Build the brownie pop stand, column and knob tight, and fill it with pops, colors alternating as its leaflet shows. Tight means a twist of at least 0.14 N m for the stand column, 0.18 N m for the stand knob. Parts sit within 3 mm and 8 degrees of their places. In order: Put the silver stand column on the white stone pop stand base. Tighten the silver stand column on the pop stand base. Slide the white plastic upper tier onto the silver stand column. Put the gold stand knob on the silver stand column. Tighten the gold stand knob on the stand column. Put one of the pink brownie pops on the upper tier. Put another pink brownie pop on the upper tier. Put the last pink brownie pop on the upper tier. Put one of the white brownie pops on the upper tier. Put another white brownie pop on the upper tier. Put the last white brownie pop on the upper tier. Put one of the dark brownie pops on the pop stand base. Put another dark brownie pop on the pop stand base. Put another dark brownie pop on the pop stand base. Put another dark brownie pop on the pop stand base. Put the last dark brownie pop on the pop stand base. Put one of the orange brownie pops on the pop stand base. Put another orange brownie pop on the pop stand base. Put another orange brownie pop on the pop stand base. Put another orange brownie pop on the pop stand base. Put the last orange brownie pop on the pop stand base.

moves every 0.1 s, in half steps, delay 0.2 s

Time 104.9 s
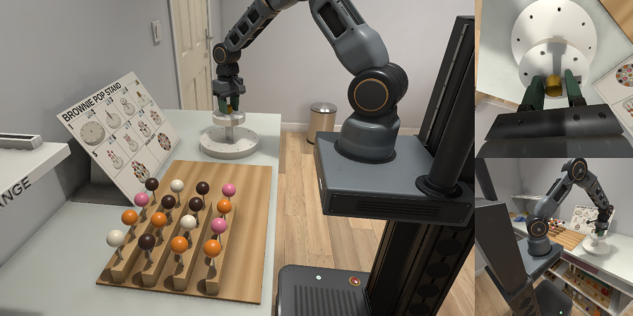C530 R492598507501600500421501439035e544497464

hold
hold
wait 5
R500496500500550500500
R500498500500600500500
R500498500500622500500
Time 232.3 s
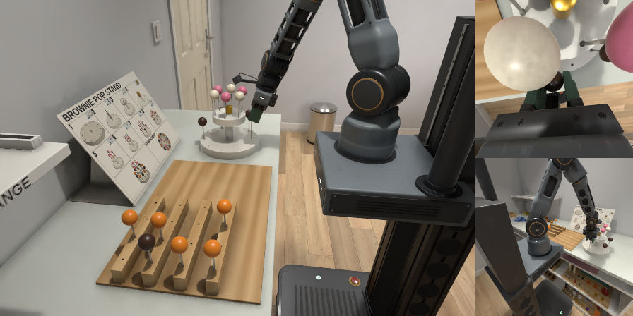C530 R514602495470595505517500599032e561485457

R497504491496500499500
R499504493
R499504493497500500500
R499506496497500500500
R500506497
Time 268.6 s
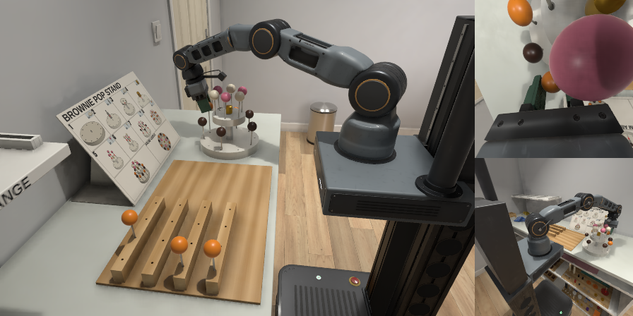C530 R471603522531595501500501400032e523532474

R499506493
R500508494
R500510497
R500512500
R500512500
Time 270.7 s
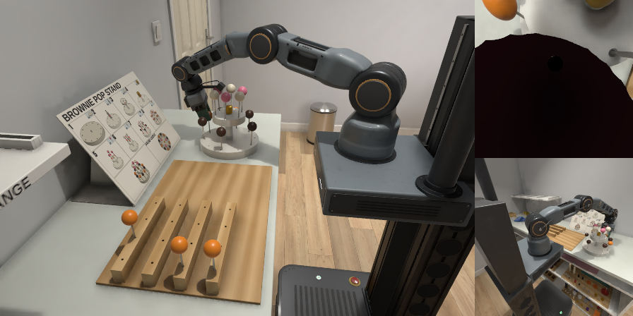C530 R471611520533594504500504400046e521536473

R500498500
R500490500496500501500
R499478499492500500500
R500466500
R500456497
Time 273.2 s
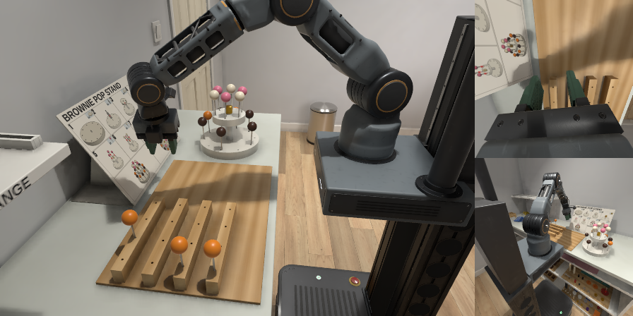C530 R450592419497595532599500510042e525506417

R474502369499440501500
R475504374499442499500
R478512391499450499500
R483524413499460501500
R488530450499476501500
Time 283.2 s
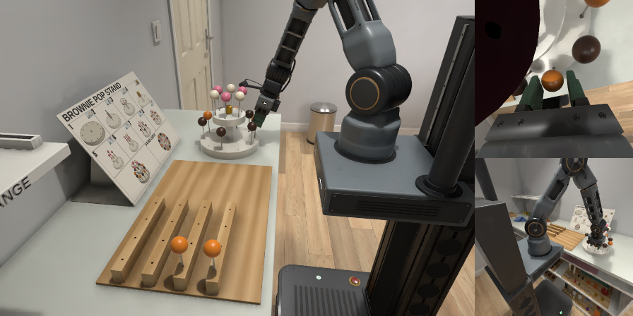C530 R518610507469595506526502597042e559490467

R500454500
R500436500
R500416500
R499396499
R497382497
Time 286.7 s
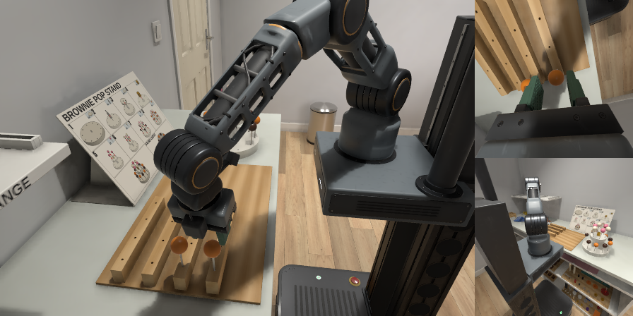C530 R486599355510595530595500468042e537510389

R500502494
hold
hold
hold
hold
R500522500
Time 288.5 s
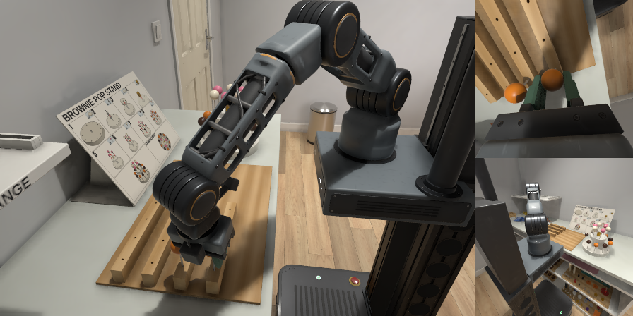C530 R486609353510595529594500466032e534516386

R500440506
R499434528
R496440557
R493466590
R491490614
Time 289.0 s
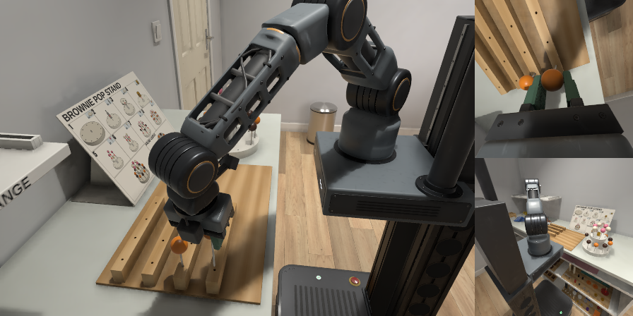C530 R486596356510595529594500466032e538507392

R489504627
R489504627
R491504626
R491504626
R491504626
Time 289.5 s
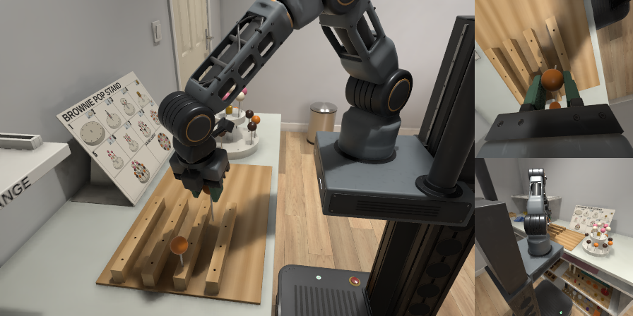C530 R483594386511595528594500466032e539497407

R488504626
R488504626
R489504627
R491504626
R491504626
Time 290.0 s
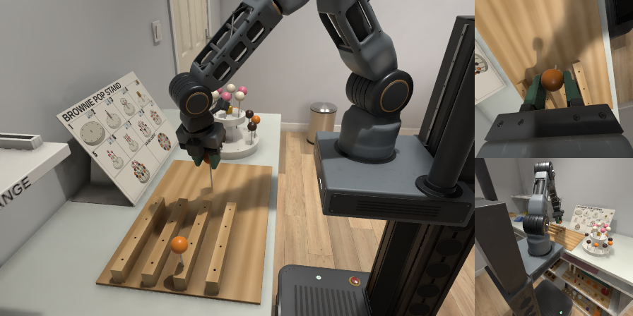C530 R481595419511595528594499466032e539493422

R491504626
R489504627
R489504627503500500500
R488504626
R488504626
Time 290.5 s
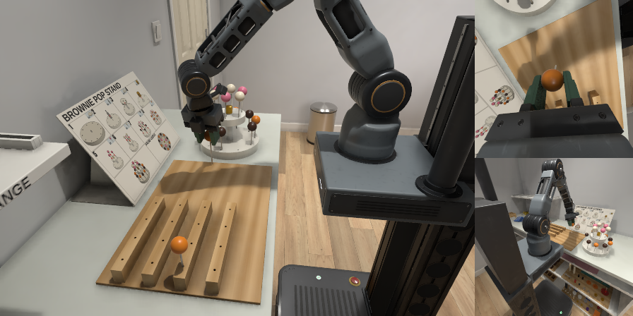C530 R479596452511595528594499466032e537493435

R488504626
R489508619
R491512603
R493520565
R494524528
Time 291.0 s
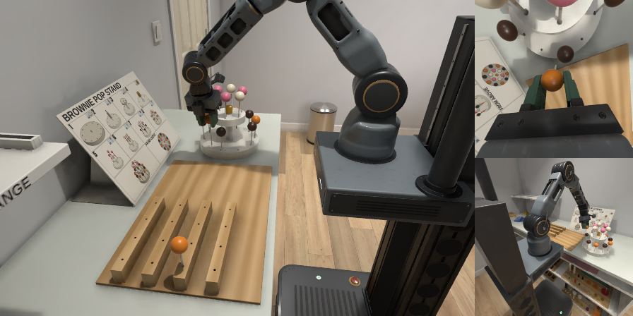C530 R476598483511595528594499466032e534498449

R497522506
R499512501
hold
hold
R500500500
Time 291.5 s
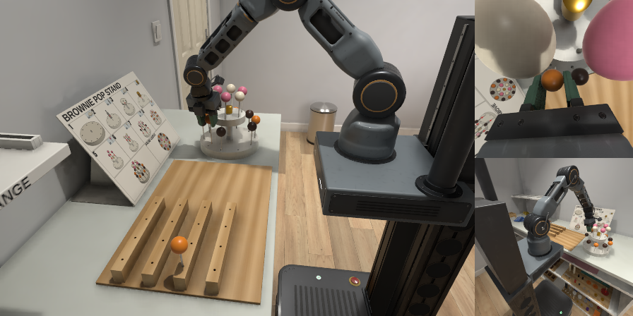C530 R475602489511595529594500466032e531501451

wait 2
R497502500
R493502501
R490504504500500503500
R490504504
R493504504
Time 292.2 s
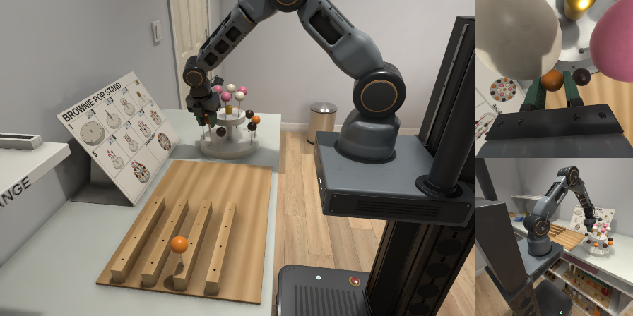C530 R474603490510595529594500466032e531502452

R494504503499500501500
R496506504
R497506503
R497506500
R499508499
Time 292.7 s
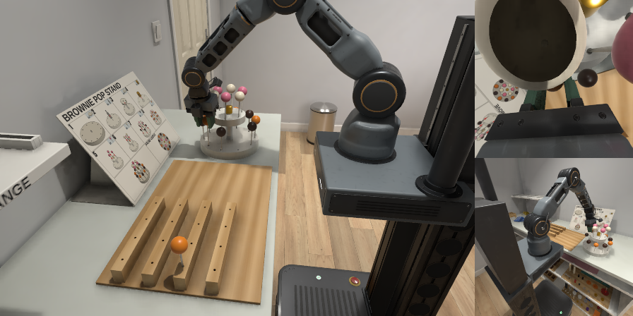C530 R473604491509596528594501466032e530503453

R500510500
R500512500
R500512500
R499512499
R500512497501500501500
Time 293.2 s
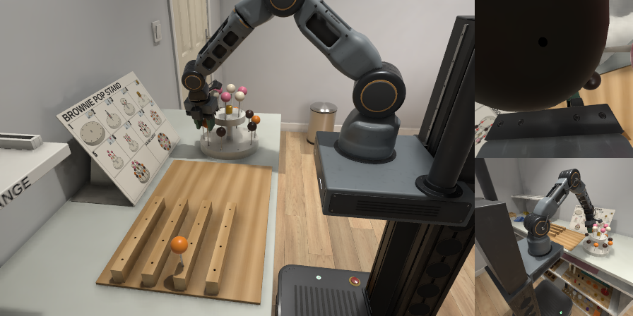C530 R473607490509595528594501466032e529504453

R500512497503500500500
R500510497
R500510497
R500512497500500500500
hold
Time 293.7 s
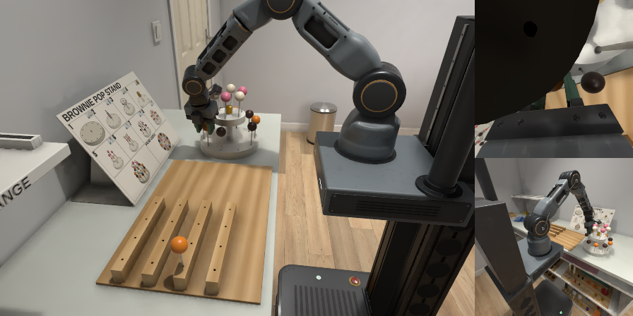C530 R472610490509595530594502466032e527506453

hold
R500500500
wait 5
R500500500500500500514
R500500500500500500510
hold
hold
hold
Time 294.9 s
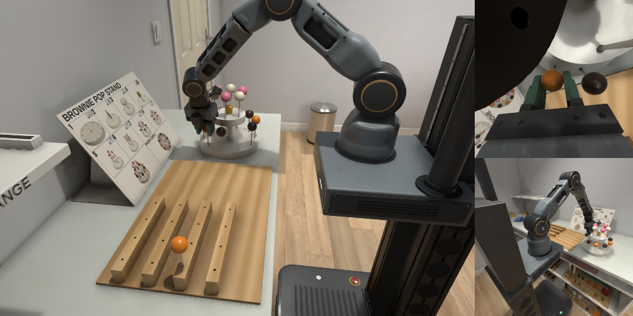C530 R472610490509595530594502466035e527506453

hold
R500496500
R501488499500500497500
R501476499499500496500
R500464500
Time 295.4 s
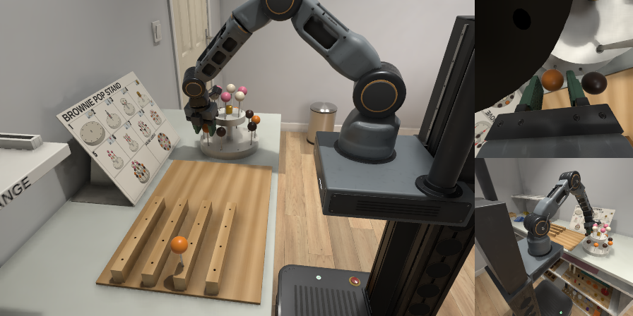C530 R473610490510595530594501466042e527506452

R500456494
R500452475
R500456445500498500500
R497472408500496500500
R498488383500496500500
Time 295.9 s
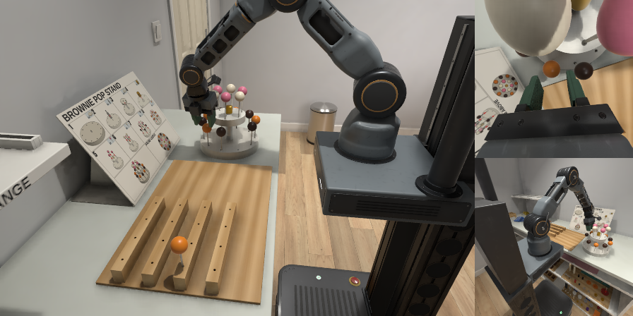C530 R472599484510595529594500466042e532500449

R497496373500496500500
R498494371499494499500
R498496371
R498496371499496499500
R498496371500496500500
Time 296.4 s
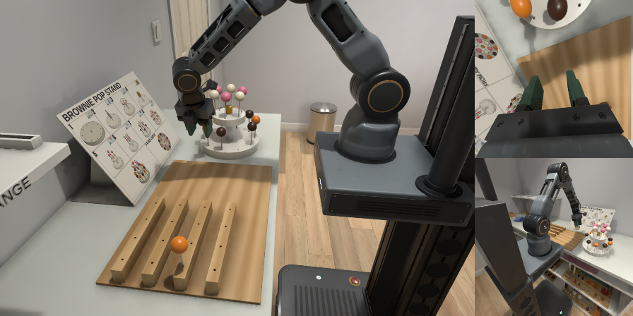C530 R472596452509595530596500470042e533496434

R498494371499494501500
R498494371
R497496373497496500500
R497496373499496499500
R497496373499494499500
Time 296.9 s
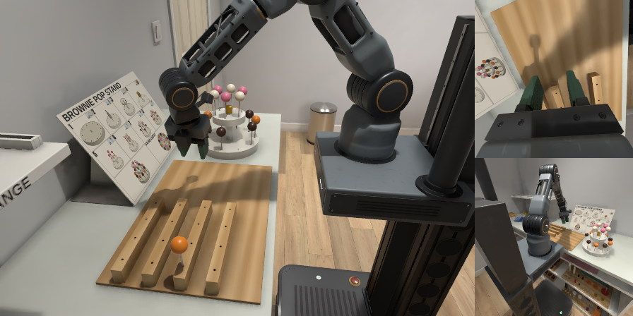C530 R471595419508595530597500474042e534497420

R498496371
R498496371499496501500
R497496373499494501500
R497494373499494499500
R497494373499494499500
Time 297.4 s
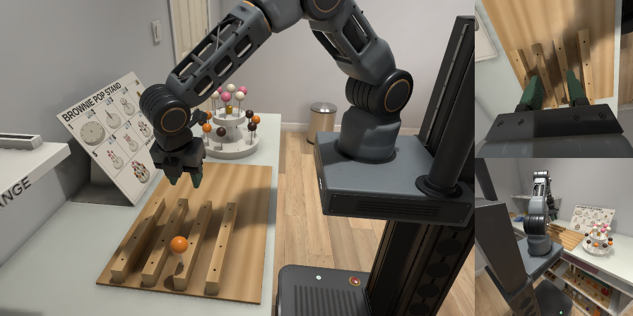C530 R471594386506595531598500479042e533503404

R498500377
R499512395499496501500
R500524422
R498530458
R497530486
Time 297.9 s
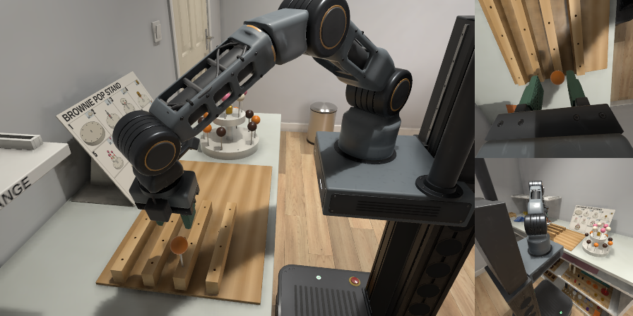C530 R470595357505595531598500483042e531517390

R499522499
R500512500
hold
hold
hold
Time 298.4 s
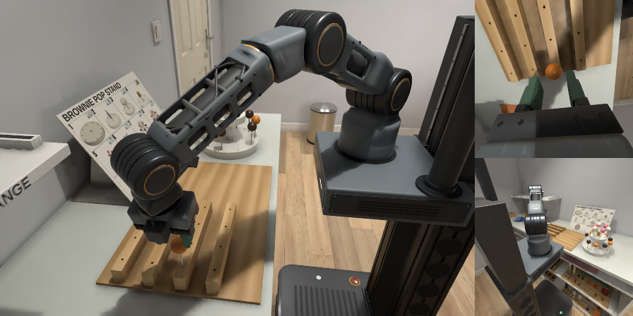C530 R470600355505595530598500482042e530520388

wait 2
R499520501
R499540501
R499550501
R500542500500500500488
R501524501
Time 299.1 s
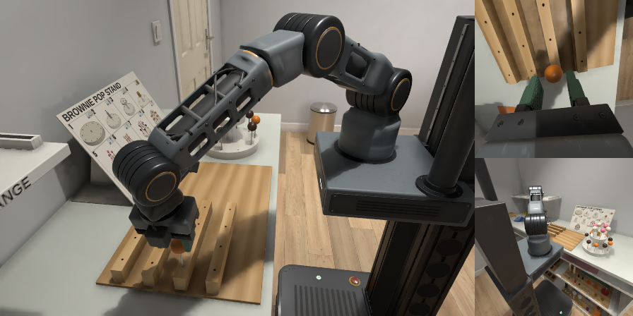C530 R470605355505595530598500483042e528524387

R500508500
hold
R500500500
R500500500500500500495
hold
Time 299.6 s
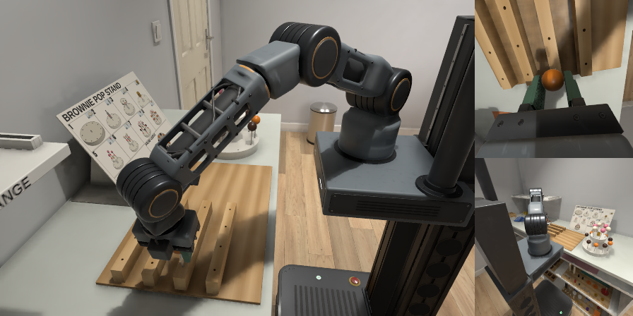C530 R470610355505595530598500483033e528525387

hold
R500498500
R500484500
R500468500
R500450500
R503440506
R507436530500498500500
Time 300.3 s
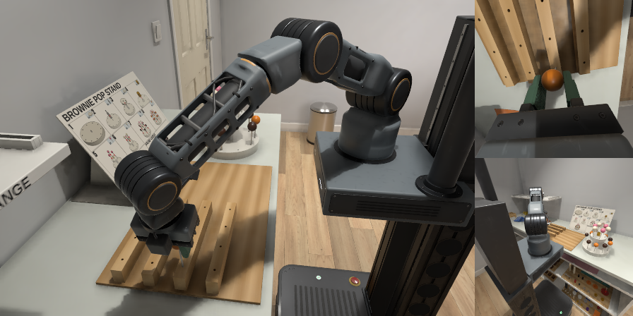C530 R470604355505595530598500483032e529522388

R513442562500496500500
R519464598501494499500
R525488618501494499500
R527502629501492499500
R529504631500492500500
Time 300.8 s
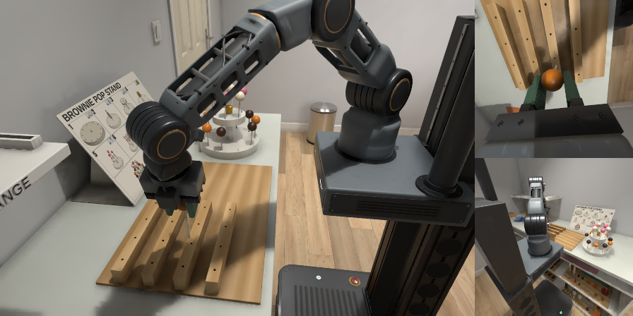C530 R474593373504595530599500486032e534505399

R527504632500492500500
R527506629501494501500
R527506629503494500500
R529504631501492499500
R527504632501492499500
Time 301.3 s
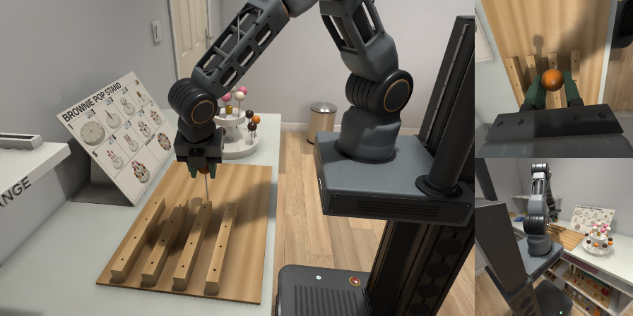C530 R481594407502595530600500493032e541492415

R526504631501492501500
R526504631501492501500
R527504632503492500500
R527504632501494499500
R526504631500492500500
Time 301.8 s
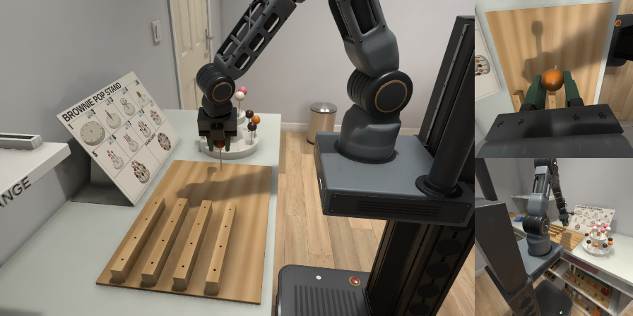C530 R489595441500595531600500500032e547486429

R526502631501492501500
R527504629503492500500
R525506624503494500500
R522510609503494500500
R513518574
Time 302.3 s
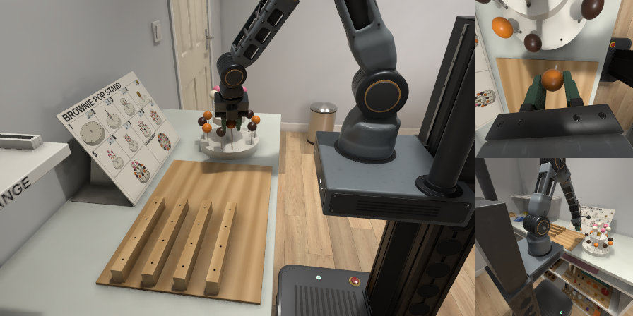C530 R496597474498595530600500507032e551485442

R505526534
R498522510
R499514504
hold
hold
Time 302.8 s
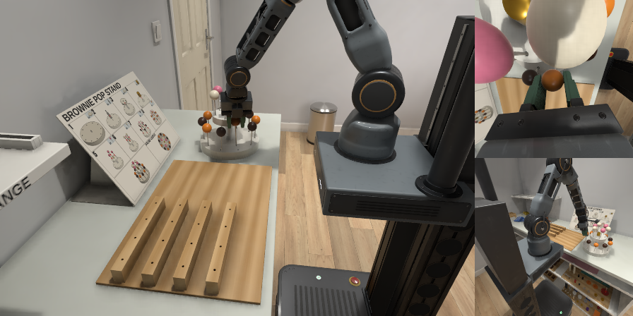C530 R498601483497595531600500509032e548488447

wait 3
R501500499
R506502497499500501500
R507504496497500503500
R509506497497500503500
R507508499497500503500
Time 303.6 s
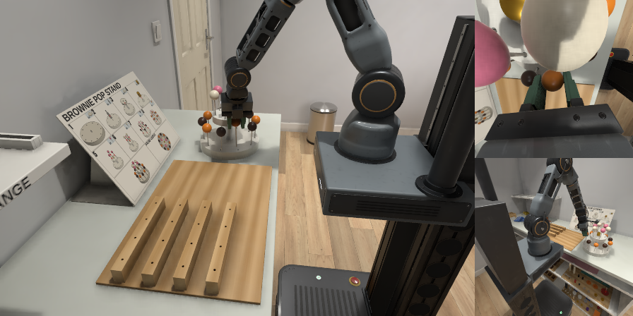C530 R499602483497595530600501509032e548488447

R504508499
R501508499
R501510499
R501512499
R500512500
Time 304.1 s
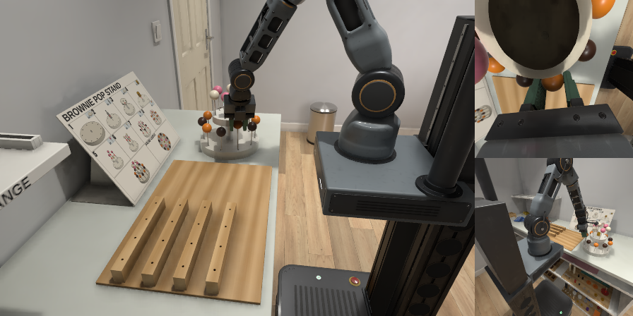C530 R500604483495596529600502509032e548488448

R500512500
R501512499
R501512499501500501500
R501510499
R504510499
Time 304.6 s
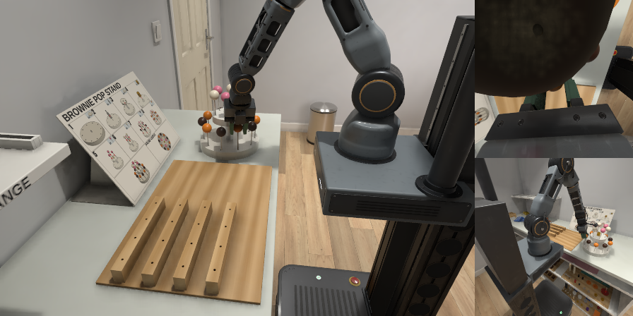C530 R500607483495596529600503509032e546489449

R504512499500500503500
R503512500
R501506499500500500500
hold
hold
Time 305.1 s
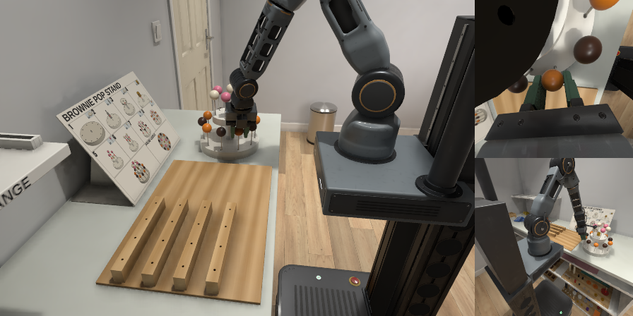C530 R501610482493595530600505509032e545490449

R500500500500500500514
R501500501500500500510
hold
R500500500
hold
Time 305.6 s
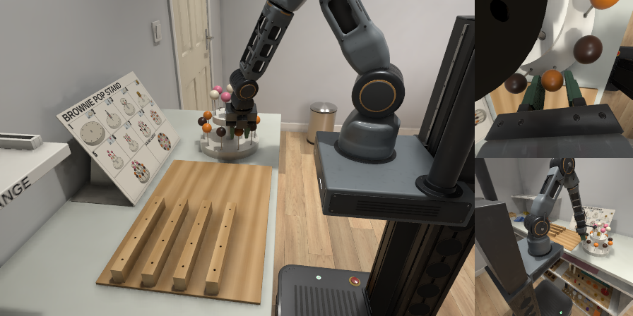C530 R501610482493595530600504509042e545490449

R500494500500500497500
R501484501502500493500
R500470500502500493500
R501460499
R499448490
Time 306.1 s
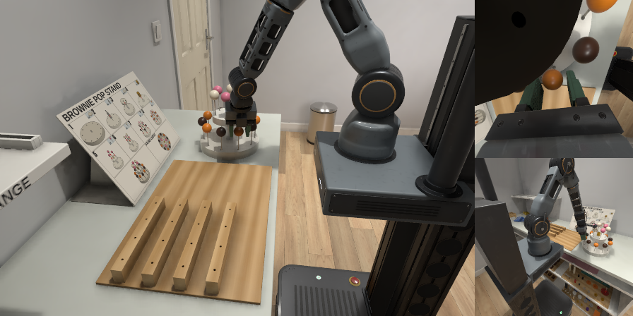C530 R501607482497595530600501509042e546489448

R496438479
R488432453
R483434425
R479434406
R478434402499500499500
